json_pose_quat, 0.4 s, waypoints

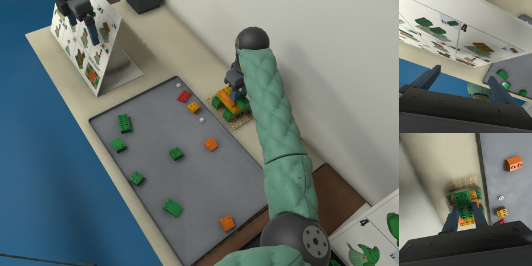R 922 27 877, 0 0 -100, -99 16 0, 30. L 671 466 996, 0 0 -100, 0 -100 0, 110. Camera 383 -284 1594, 41 35 -84, 71 -70 5
{"right": {"position": [0.922, 0.027, 0.877], "rotation": [0.001, 0.648, -0.762, -0.001], "gripper": 0.030}, "left": {"position": [0.671, 0.466, 0.996], "rotation": [0.001, 1.000, 0.000, -0.001], "gripper": 0.110}}

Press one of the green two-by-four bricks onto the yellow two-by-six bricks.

{"right": {"position": [0.922, 0.025, 0.873], "rotation": [0.001, 0.647, -0.762, -0.001], "gripper": 0.000}, "left": {"position": [0.671, 0.465, 0.996]}}
